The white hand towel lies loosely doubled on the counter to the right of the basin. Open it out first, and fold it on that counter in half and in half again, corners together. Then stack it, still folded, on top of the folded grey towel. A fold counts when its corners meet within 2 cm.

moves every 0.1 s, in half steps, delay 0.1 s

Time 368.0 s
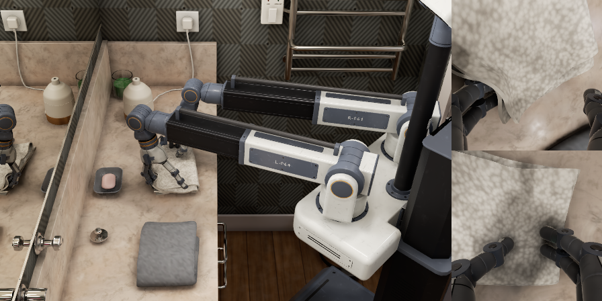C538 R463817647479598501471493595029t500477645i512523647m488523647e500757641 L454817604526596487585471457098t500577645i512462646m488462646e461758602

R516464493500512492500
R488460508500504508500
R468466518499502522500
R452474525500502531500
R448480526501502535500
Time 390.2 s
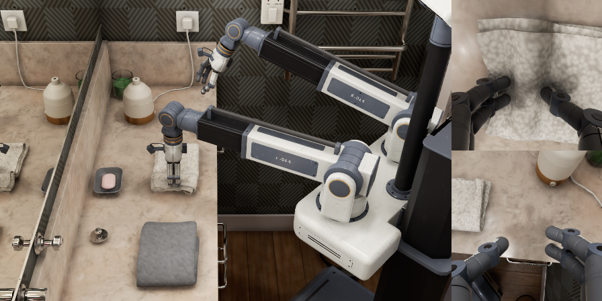C538 R482776686453588501483489598042t500470645i512529647m488529647e533728674 L462818614500600499498501600032t500523645i512475647m488474647e484757604

L502506509t500495500i500505500m500505500
L502504509t500495500i500505500m500505500
L502504509500500500500t500495500i500505500m500505500
L500506508t500495500i500506500m500506500
L500506508498500500500t500495500
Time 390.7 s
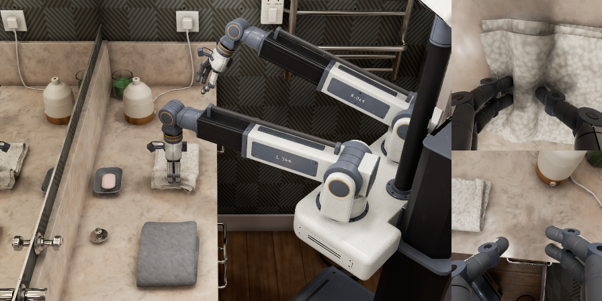C538 R482776686453588501483489598042t500470645i512529647m488529647e533728674 L462818616500600497498503600023t500517645i512478647m488478647e484757606

L502504509t500495500i500507499m500506499
L502506509498500500500t500495500i500502499m500502499
L503506507t500495500
L501506506498500500500t500494497i500508498m500507498
Lt500483491i500518494m500518494
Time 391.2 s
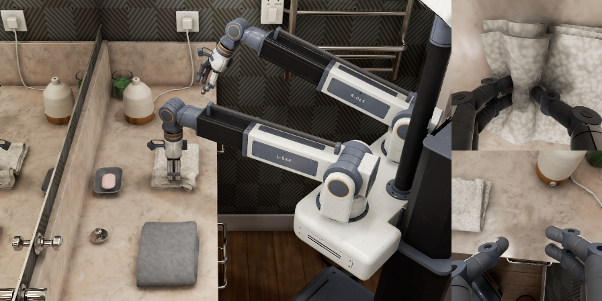C538 R482776686453588501483489598042t500470645i512529647m488529647e533728674 L462818617500600496498504600018t500513646i512477647m488477647e484757608

Lt500473483i500527489m500527489
L502504502t500472482i500528488m500527488
Lt500473483i500525489m500524490
Li500524490
Lt500474484
L502500500
L502484502
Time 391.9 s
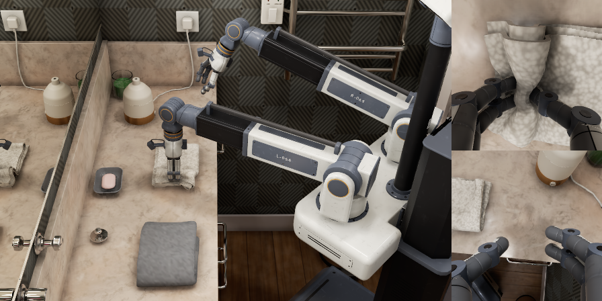C538 R482776686453588501483489598042t500470645i512529647m488529647e533728674 L462819618500600495498505600010t500510644i512483645m488484645e484757609

L503464505
L503446507
L503440507
L501446506
L501458504
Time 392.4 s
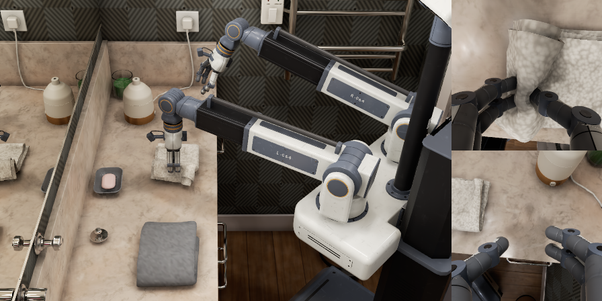C538 R482776686453588501483489598042t500470645i512529647m488529647e533728674 L462808619500600495499505600009t500510644i512483645m488484645e484748610

L502474500
hold
hold
hold
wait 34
L502478502502500500500
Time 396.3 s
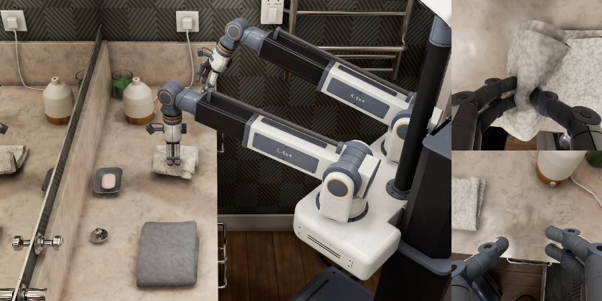C538 R482776686453588501483489598042t500470645i512529647m488529647e533728674 L462804620500600495499505600009t500510644i512483645m488484645e484746610

L503456507504500501500
L502434509504500501500
L502422509504500501500
L502410502504500499500
L502404492504500499500
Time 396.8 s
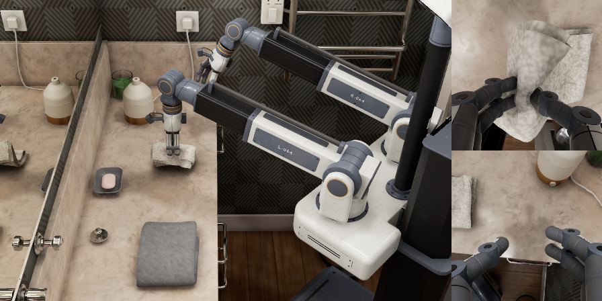C538 R482776686453588501483489598042t500470645i512529647m488529647e533728674 L462791622499600498499502600009t500510644i512483645m488484645e483732610

L501406478504500501500
L502412464
L503420447
L502430433
L501450418500498498500
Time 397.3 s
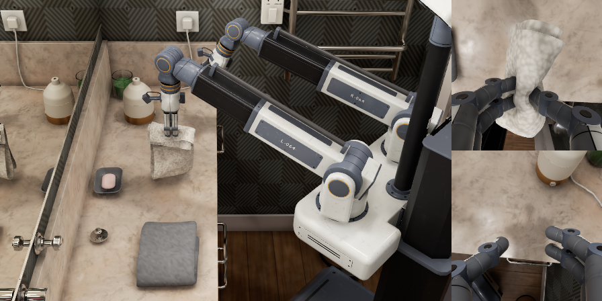C538 R482776686453588501483489598042t500470645i512529647m488529647e533728674 L462769613499600500499500600009t500510644i512483645m488485645e483715601

L501466410
L501480406500500500500
L504484405
L502488404
L501490408
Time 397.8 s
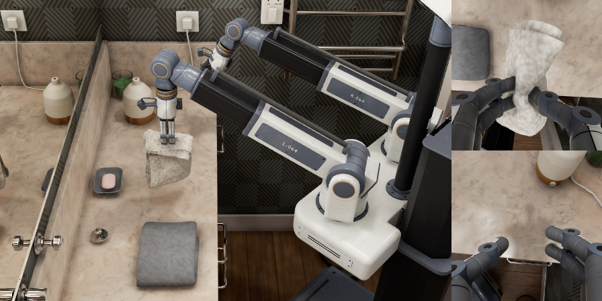C538 R482776686453588501483489598042t500470645i512529647m488529647e533728674 L461762590500600500498500600009t500510644i512484645m488485645e483711581

L501490416
L503490429
L503492446
L502494462
R502496500 L502496480
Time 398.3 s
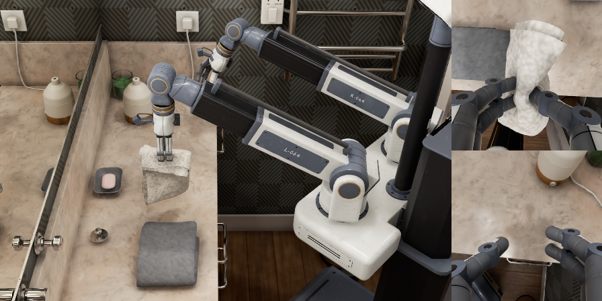C538 R482776686453588501483489598042t500470645i512529647m488529647e533728674 L461761572500600500498500600009t500510644i512484645m488485645e483710568

L502496492
hold
hold
hold
hold
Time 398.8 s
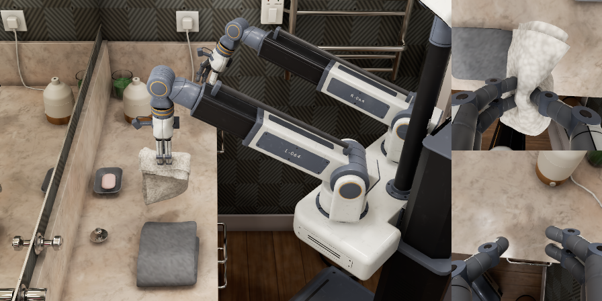C538 R482776686453588501483489598042t500470645i512529647m488529647e533728674 L460760570500600500498500600009t500510644i512484645m488485645e483710566

hold
hold
hold
hold
hold
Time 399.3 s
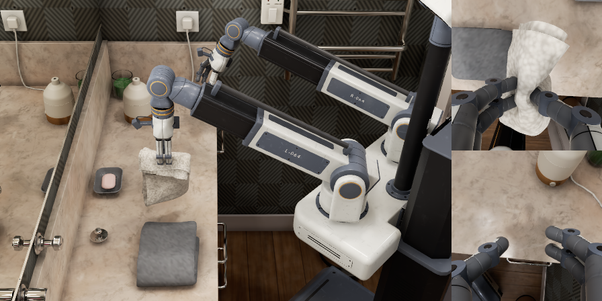C538 R482776686453588501483489598042t500470645i512529647m488529647e533728674 L460761570500600500498500600009t500510644i512484645m488485645e483710566

hold
hold
hold
hold
hold
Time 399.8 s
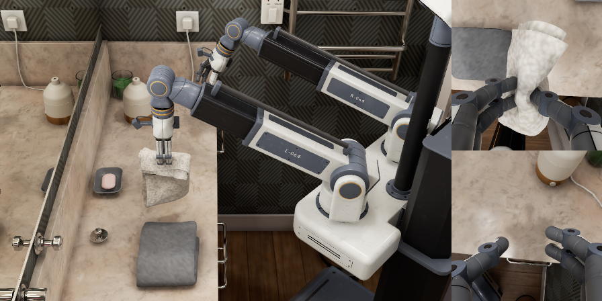C538 R482776686453588501483489598042t500470645i512529647m488529647e533728674 L460761570500600500498500600009t500510644i512484645m488485645e483710566

hold
hold
hold
hold
hold
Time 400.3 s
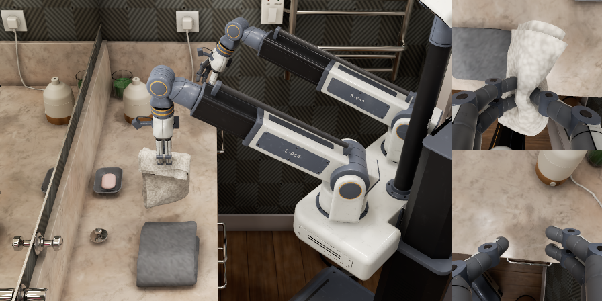C538 R482776686453588501483489598042t500470645i512529647m488529647e533728674 L460761570500600500498500600009t500510644i512484645m488485645e483710566

hold
hold
hold
hold
hold
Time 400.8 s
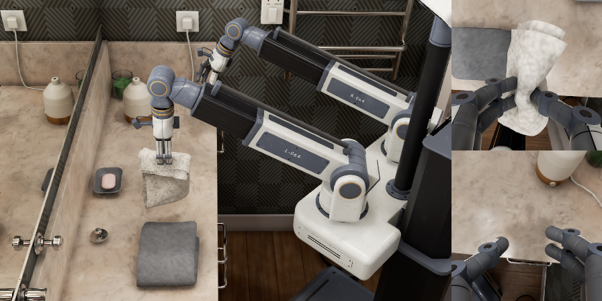C538 R482776686453588501483489598042t500470645i512529647m488529647e533728674 L460761570500600500498500600009t500510644i512484645m488485645e483710566

hold
hold
hold
hold
hold
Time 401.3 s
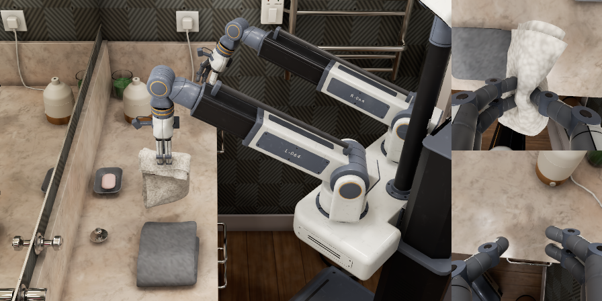C538 R482776686453588501483489598042t500470645i512529647m488529647e533728674 L460761570500600500498500600009t500510644i512484645m488485645e483710566

hold
hold
hold
hold
hold
